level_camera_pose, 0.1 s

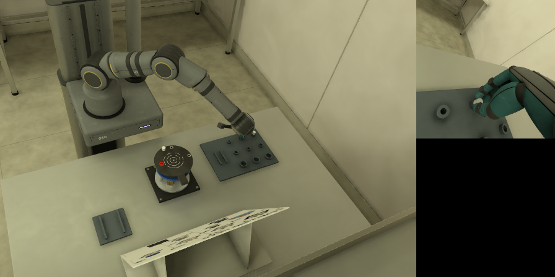R 257 1051 957, 4 100 7, 41 -8 91, 6, tips 12 27 105, 20 45 106, 6 47 105. Base. Camera 1085, 9 75 66, 99 -12 0
R564763489504600507541492591006t500500500i500500500m500500500 B500500500

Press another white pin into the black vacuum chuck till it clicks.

R564762489504600507542492591000t502514495i499496497m499496498
